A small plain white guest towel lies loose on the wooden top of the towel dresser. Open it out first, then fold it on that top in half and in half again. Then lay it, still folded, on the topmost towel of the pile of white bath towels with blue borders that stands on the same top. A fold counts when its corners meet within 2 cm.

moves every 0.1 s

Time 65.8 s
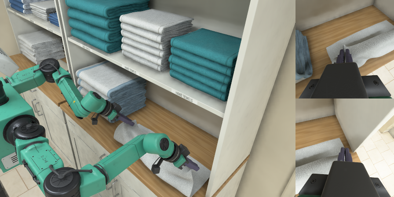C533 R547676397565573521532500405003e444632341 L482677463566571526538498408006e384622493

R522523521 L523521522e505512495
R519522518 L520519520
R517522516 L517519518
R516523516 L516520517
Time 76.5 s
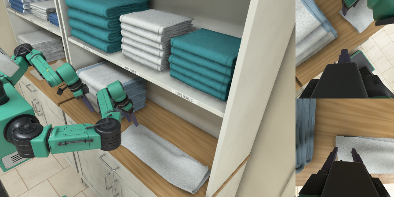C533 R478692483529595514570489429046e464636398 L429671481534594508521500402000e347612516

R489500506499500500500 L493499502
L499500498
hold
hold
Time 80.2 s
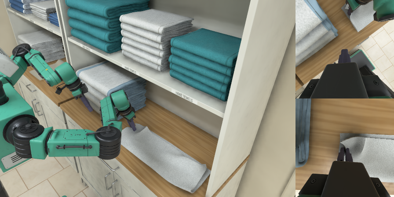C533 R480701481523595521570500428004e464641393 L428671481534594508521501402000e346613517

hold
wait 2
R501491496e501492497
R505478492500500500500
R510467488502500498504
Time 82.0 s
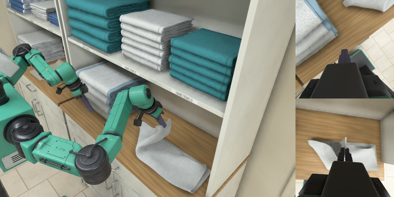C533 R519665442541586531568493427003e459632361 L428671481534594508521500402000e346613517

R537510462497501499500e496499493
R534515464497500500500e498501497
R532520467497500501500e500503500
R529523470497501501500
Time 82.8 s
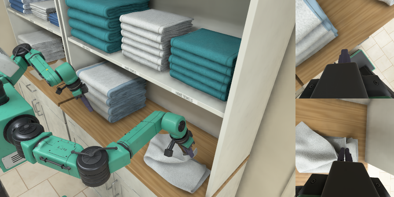C533 R545683416537590523568490427003e460634362 L429671480534594508521501402000e346612517

R513524486498500501500
R509522489
R506519492
R503511496
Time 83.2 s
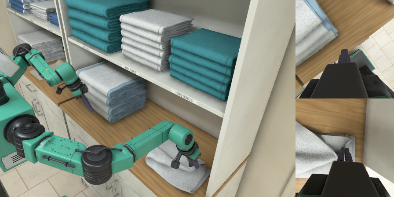C533 R550693411536591521568490427003e461636365 L429671481533594508521501402000e346612517

hold
hold
hold
hold
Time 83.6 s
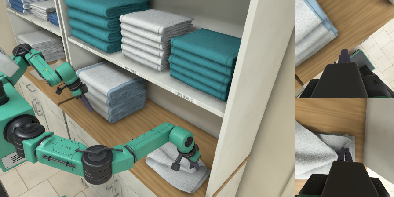C533 R550694411536591521568490427003e461636366 L428671481533594508521501402000e346612517

L516498486500505499532
L534497472500510499540
L543498466501512498540e544498482
L545499467501512497540e541499479
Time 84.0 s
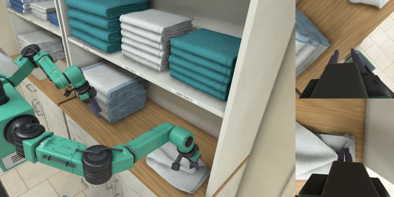C533 R550694411536591521568490427003e461636366 L443670470535593504507501400055e358612512

L545499471501512496538e538501477
L545499474502512495500
L547500477503512495500
L549500480504511494500
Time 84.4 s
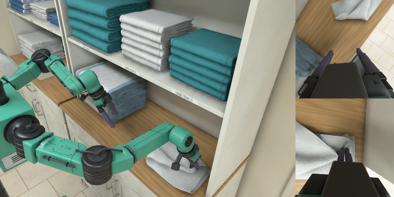C533 R550694411536591521568490427003e461637366 L463671459540592500490505401078e374613501

L551501482504510493500
L551502483505510493500
L551502484505510493500e528512459
L548502485505510493500e525513456
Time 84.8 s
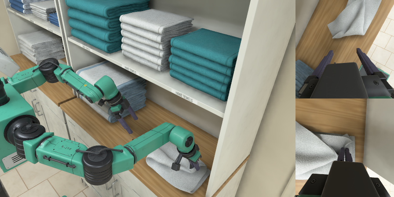C533 R550694411536591521568490427003e461637366 L485672452547588500476512404078e388618486

L530500491
L510499497501502497500
hold
L498498502
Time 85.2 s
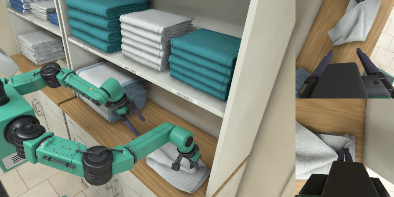C533 R550694411536591521568490427003e461637365 L491672450549587499473515405078e391621479

hold
R499499499
R499500499500500500490 L497499501
R500502499 L491498503499499500500
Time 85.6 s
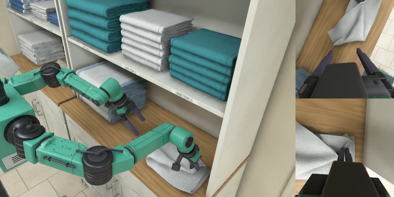C533 R550694411536591521568490427003e461637366 L490672450550587499473515405078e391621479

R500503499 L487497505499497501500
R500504499 L486497506499497501500
R501504498 L486498505498497501500
R501505498 L486498505498497501500
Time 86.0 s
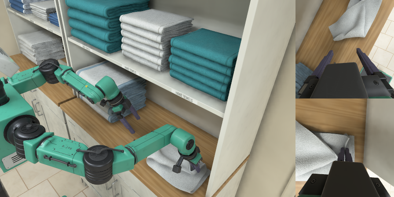C533 R551697410536591521568490427003e461637367 L485671453549587500478512403078e388619485

R501503499500500499514 L481498507498497502500
R500499499 L471497511498496503500
R499495499499500500530 L463496514497495503500e481490526
R499494499 L460496515497494504500
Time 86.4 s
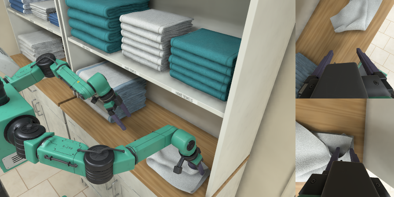C533 R552697410536591521568490427033e461637367 L473670457546589500484508402078e382616494

R499494499500500499517 L460497515497494504500
R499495499 L460497514497495504500
R499491500501501500500 L461498515498496504500
R498482501501503500500 L463498516499497503500e474495519
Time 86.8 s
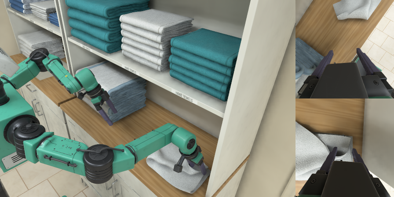C533 R552694410536591521567490427050e461637367 L457669464542591500490504401078e371614505

R497475503502504499500 L465498517499498503500e474495517
R497472503503504499500 L465498518499498503500
R497473503503504500500 L465498518499498503500
R498473503502504500500 L466499517
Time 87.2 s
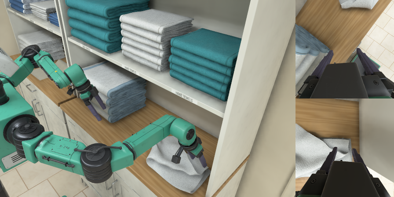C533 R551683411538590522562493422050e461634365 L442669471540592499493502400078e358613513

R498478503502504500500 L473499514500499502500
L485499508
R499497500 L495499502
hold
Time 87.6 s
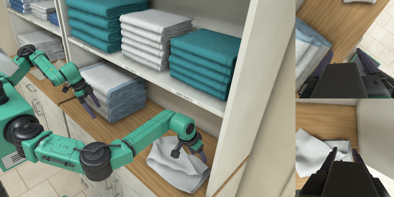C533 R551679412539589523560494420050e461633366 L437669474539592500494502400078e352613515

hold
hold
R497498500
R497497500
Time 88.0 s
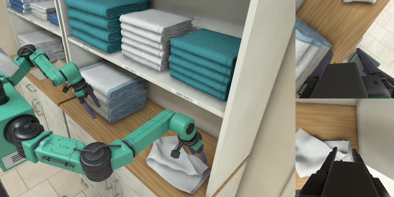C533 R551678412539589523560494420050e461633365 L437669474538592500494502400078e352613515

L498499500
hold
hold
hold
R490499522500505498500
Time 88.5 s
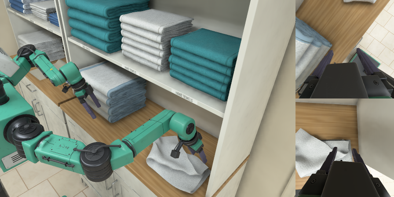C533 R551678412539589522559494420050e461633365 L437669474538592500494502400078e352613515

R482499543501510496500e502500503
R478501553501512495500e503501509
R478502553502512495503e507501516 L498500501
R479506551502512496500
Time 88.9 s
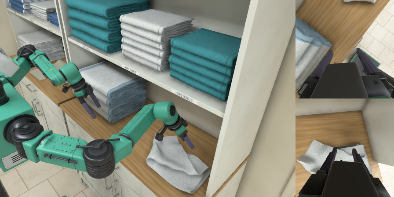C533 R542679435549586516544492411050e462634369 L437669474538592500494502400078e351613515

R480508549502513496500
R480513548502513495500
R481516548502513495500
R481519547502513495500
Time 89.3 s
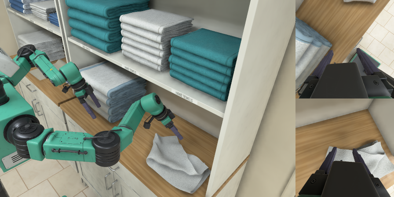C533 R535686455557582508525492404053e465637382 L437669474538592500494502400078e352613515

R482519544502512495500
R487512527502508496500
R494503509
hold
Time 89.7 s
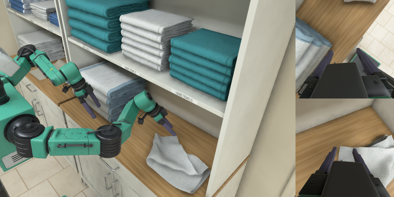C533 R530690465561579504516493401053e464640394 L437669474538592500494502400078e352613515

hold
hold
hold
R500500500
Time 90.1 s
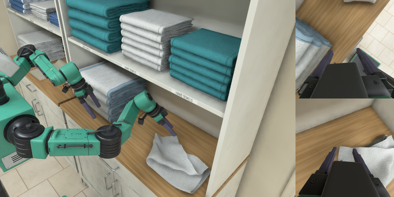C533 R531690465561579504516493402053e464640394 L437669474538592500494502400078e351613515

R501500499
hold
hold
hold
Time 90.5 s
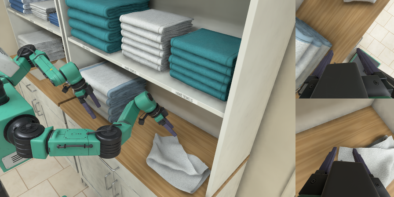C533 R531690465560580504516493402053e464640394 L437669474538592500494502400078e351613515

R499509500500500501500e500501505
R499519501501500502500e499503504
R499522502
R499520501502500501500
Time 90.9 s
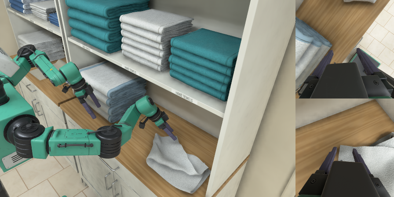C533 R531698465559581505516494401053e464642395 L437669474538592500494502400078e351613515

R499516501
R499512500501500500486
R499506498
R498503496499500500485
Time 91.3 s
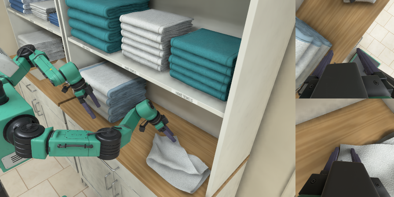C533 R531702465559580506516496401031e464644395 L436668474538592500494502400078e352613515

R499503495
R500503494499500501490
R501503492499500501490
R501503491499500501490
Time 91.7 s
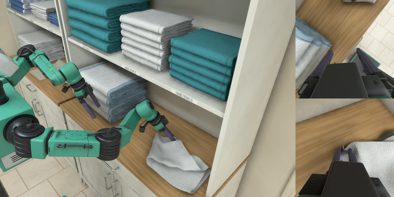C533 R532701463559580505516494401018e464644394 L436669474538592500494502400078e351613515

R501503491502500501490
R501504491505500501491
R501504491507501502491
R500503493507500502500
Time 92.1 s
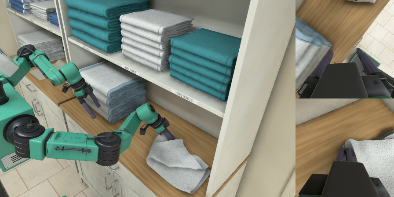C533 R532701461558580511516502401007e464644389 L437669474538592500494502400078e352613515

R499503495505500502495
hold
R499503498
hold
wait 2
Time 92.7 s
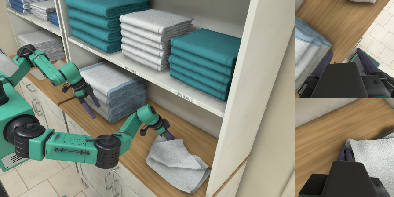C533 R532701460558581514516505401004e464644386 L437669474538592500494502400078e352613515

R498495497498500501500
R498487496497501501500
R498480495498501501500
R496477493499502501500
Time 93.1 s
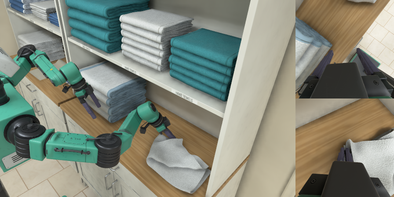C533 R532697459557582511515503401004e464642385 L437669474538592500494502400078e352613515

R495475492500502501500
R495475490501502502500
R495474489502503502500e500488490
R494474488502504502500
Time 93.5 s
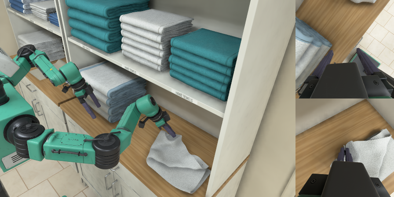C533 R530687455555583511511505401004e464638381 L437669474538592500494502400078e351613515

R494473487503504503500
R494474487503503503500
R496483491502502502500
hold
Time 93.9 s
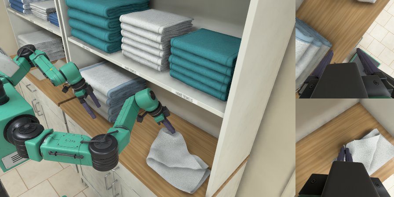C533 R528677450553584512507509401004e464635376 L437669474538592500494502400078e351613515

hold
hold
hold
hold
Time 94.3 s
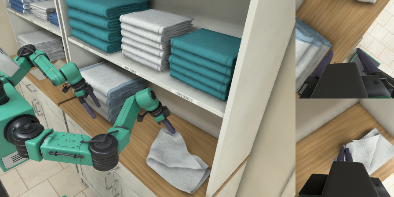C533 R529677450553584511507509401004e464635376 L437669474538592500494502400078e352613515

hold
hold
hold
hold
R499495487504505502500
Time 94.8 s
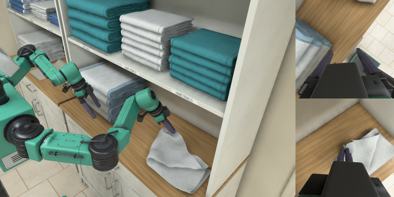C533 R529677450553584511506510401004e464635376 L437669474538592500494502400078e352613515

R500491474507509505500
R500489468509511507500
R500491468508511507500
R500494469508511507500
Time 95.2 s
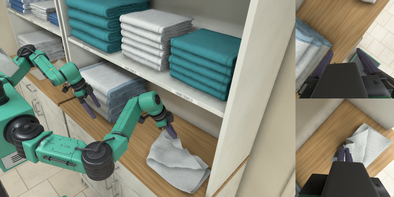C533 R529674436547587514489521403004e461634367 L437669474538592500494502400078e351613515

R499496469507511508500
R498498469507512509500
R498500469506513509500
R500504470505512509500
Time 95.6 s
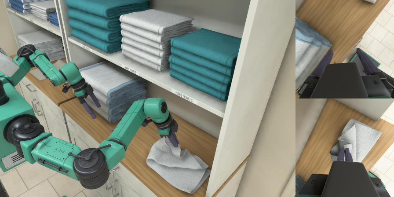C533 R529674423538591515470528409004e458633359 L437669474538592500494502400078e351613515

R501506473505512508500
R503509475504512508500
R505510477504511507500
R507512479503510506500
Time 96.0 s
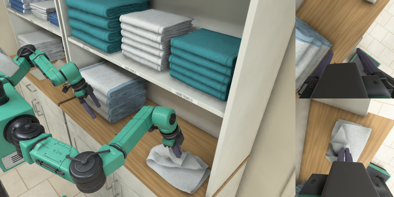C533 R532678412530594516452529417004e456633356 L437669474538592500494502400078e351613515

R508513482502509506500
R505508489501506504500
hold
R498498500500501499500
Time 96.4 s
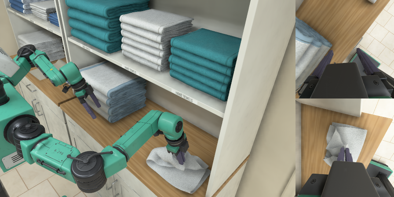C533 R534682409526595515445528421004e457634357 L437669474538592500494502400078e351613515

R498498500
hold
hold
hold
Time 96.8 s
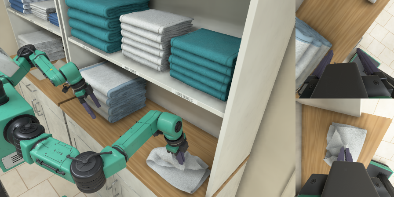C533 R534682408527595515445528421004e457634356 L437669474538592500494502400078e351613515

R492489507
R485479514501500499500
R481475517
R481477518
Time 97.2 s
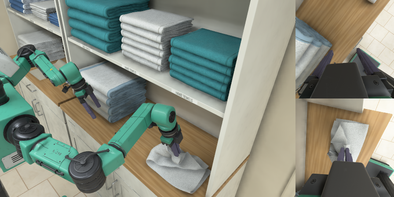C533 R528674414528595516446529421004e456633356 L437669474538592500494502400078e351613515

R481478518
R480480518
R478483518
R476485517500501501500
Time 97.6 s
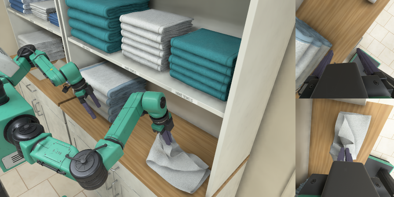C533 R520666422528595516446529421004e457632357 L437669474538592500494502400078e352613515

R474489515499501502500
R473493513498500504500e502495506
R473499509497500505500
R474504503497500506500
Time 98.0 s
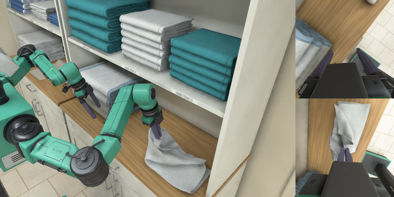C533 R509665426523596513444524421004e458630358 L437669474538592500494502400078e352613515

R476511496496500507500
R480514490496500508500
R484518485496500508500
R489521482496500507500
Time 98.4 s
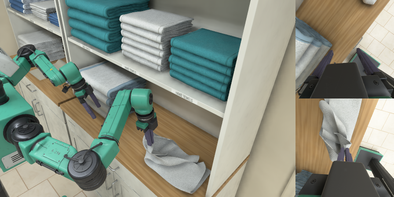C533 R502672422513599508442514420004e456631356 L437669474538592500494502400078e352613515

R494523480496500506500
R497523479497500506500
R500524479497501506500
R502522480497500505500
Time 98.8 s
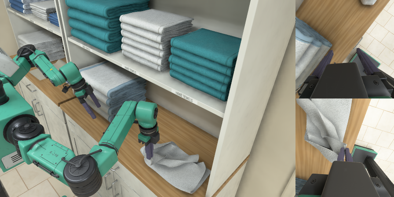C533 R501682413504600503441505419004e454632352 L437669474538592500494502400078e352613515

R502513488
R500504495
hold
R498499500499500500500
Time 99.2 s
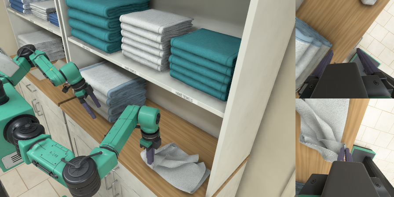C533 R502685411503600502442504419004e453633351 L437669474538592500494502400078e351613515

hold
hold
hold
R503487511502500496500
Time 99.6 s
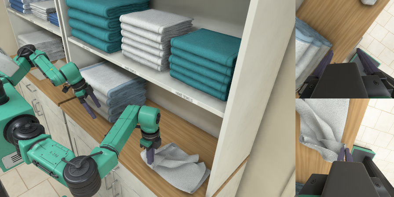C533 R502684411503600502442504419004e454633352 L437669474538592500494502400078e352613515

R507477523505500491500
R507475530507500489500
R507478533509499489500
R507481534510499490500
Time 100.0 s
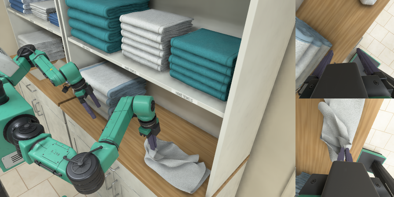C533 R506675424518597513444521420004e455632354 L437669474538592500494502400078e352613515

R506484536510498490500
R505488538510498489500
R504491540511497489500
R502493541511496490500
